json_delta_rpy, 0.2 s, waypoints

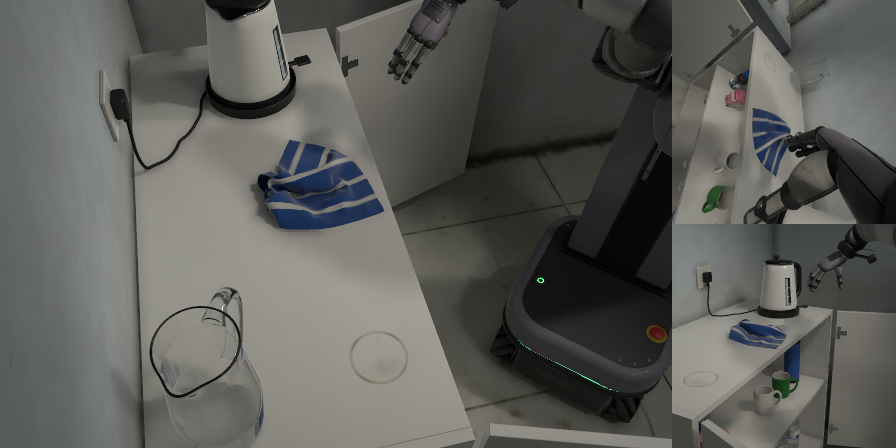R 309 -447 974, -3 -28 -96, 100 -3 -2, 81, tips 13 -10 103, 18 89 104, 3 90 105, -11 90 102. Camera 1132 -78 1654, -52 -34 -78, -54 84 -1

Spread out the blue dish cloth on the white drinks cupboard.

{"arm": {"position": {"x": 42.7, "y": -54.3, "z": -1.6}, "rotation": {"roll": -14.2, "pitch": -1.1, "yaw": -2.4}, "thumb": {"thumb_x": -0.1, "thumb_y": 0.0, "thumb_z": 0.0}}}
